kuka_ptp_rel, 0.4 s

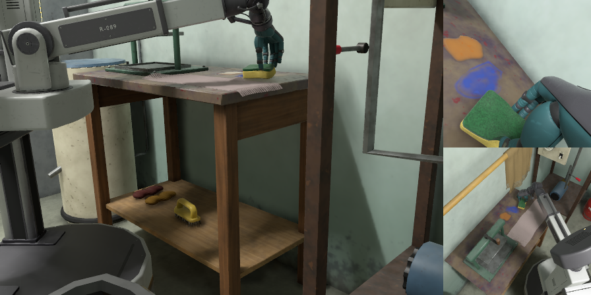R joints -11 99 148 29 -77 -54, 691 228 844, 0 -1 -100, 43 90 -1, 39, tips 16 16 123, 21 70 123, 4 69 123, -13 65 120, -28 65 108. Torso joints 443. Camera 605 -1204 978, -4 96 -28, 100 4 -3

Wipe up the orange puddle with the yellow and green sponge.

PTP_REL {A1 -6.81, A2 2.12, A3 -28.7, A4 -4.25, A5 3.01, A6 10.37}
GRIP(23.4)
SET_ring({ring_x -0.1, ring_y -1.5, ring_z -0.7})
SET_little({little_x -0.1, little_y -1.7, little_z 0.0})
